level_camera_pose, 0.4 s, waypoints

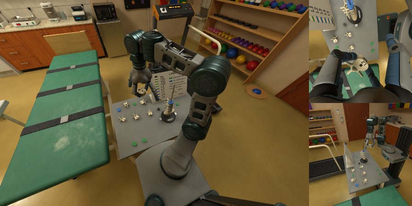R -67 422 420, 0 100 0, -55 0 -84, 39, tips 0 -27 157, 97 0 155, 0 31 157, -97 0 156. Base. Head -22 52. Camera 855, 0 78 62, 100 0 0
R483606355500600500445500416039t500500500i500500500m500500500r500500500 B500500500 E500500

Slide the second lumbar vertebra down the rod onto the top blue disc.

R514592369500600500412500452024t500513495i501500500m500481492
